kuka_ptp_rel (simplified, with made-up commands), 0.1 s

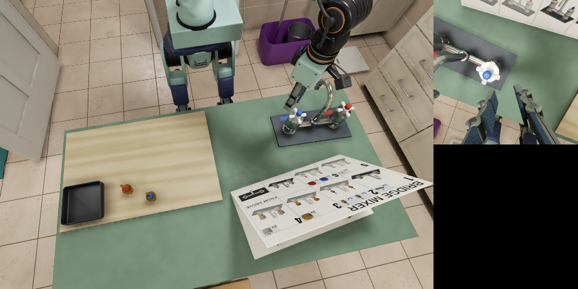R joints -24 25 3 97 -2 59 -10, 476 219 1081, 0 -1 -100, 61 -79 0, 32. Torso joints 430. Base. Camera 804 -84 1639, -39 8 -92, 20 98 1

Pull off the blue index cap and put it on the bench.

PTP_REL {A1 -0.80, A2 1.34, A3 0.40, A4 -1.87, A5 -0.36, A6 0.53, A7 0.05}
